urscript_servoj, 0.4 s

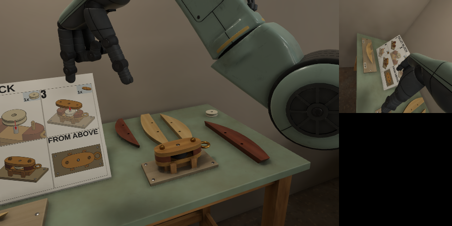R joints 14 37 105 8 -105 -8, 704 -108 302, 0 0 -100, 100 -2 0, 79, tips 20 -13 148, 20 118 150, 8 52 90, -13 48 80. Torso joints 726. Base. Camera 416 231 378, 36 -86 -36, -93 -36 -6
servoj([0.2438, 0.6428, 1.8293, 0.1356, -1.8365, -0.1408])
rq_move(80)
set_thumb([0.020, -0.013, 0.148])
set_index([0.020, 0.118, 0.150])
set_middle([0.008, 0.052, 0.090])
set_ring([-0.013, 0.048, 0.080])
set_torso([0.726])
set_base([0.000, 0.000, 0.0000])

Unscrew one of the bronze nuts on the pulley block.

servoj([0.2682, 0.5462, 1.8892, -0.0003, -1.7913, 0.0023])
rq_move(123)
set_thumb([0.020, 0.004, 0.149])
set_index([0.020, 0.110, 0.149])
set_middle([0.007, 0.052, 0.089])
set_base([0.000, 0.000, 0.0004])
